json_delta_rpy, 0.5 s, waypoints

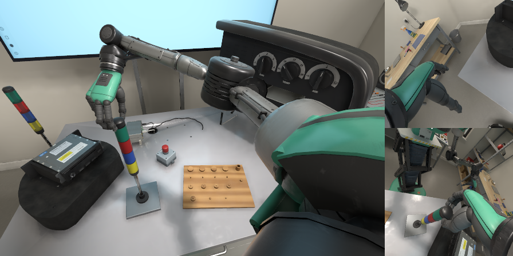R 517 -167 1191, -1 1 -100, -57 82 1, 35, tips 16 23 124, 23 76 125, 6 71 125, -10 40 66, -22 39 60. L 450 281 1017, -1 0 -100, -82 -57 1, 96, tips 15 12 123, 21 -106 124, 4 -106 125, -13 -107 122, -28 -104 102. Base. Head -42 38. Camera 69 -56 1486, 58 -53 -62, -67 -74 1

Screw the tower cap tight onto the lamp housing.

{"right": {"position": {"x": -1.0, "y": -2.1, "z": 0.8}, "rotation": {"roll": -0.3, "pitch": 0.1, "yaw": -1.3}, "grip": 0.30, "thumb": {"thumb_x": 0.2, "thumb_y": 6.9, "thumb_z": -0.9}, "index": {"index_x": 0.0, "index_y": -3.0, "index_z": 0.0}, "middle": {"middle_x": 0.0, "middle_y": -1.8, "middle_z": -0.9}, "ring": {"ring_x": 0.0, "ring_y": 0.0, "ring_z": -2.0}, "little": {"little_x": 1.0, "little_y": 0.0, "little_z": -1.0}}, "left": {"position": {"x": -0.9, "y": -1.2, "z": 0.8}, "rotation": {"roll": 0.0, "pitch": -0.1, "yaw": 0.0}}, "base": {"forward": -0.1, "left": -0.1, "turn_left": 0.0}}
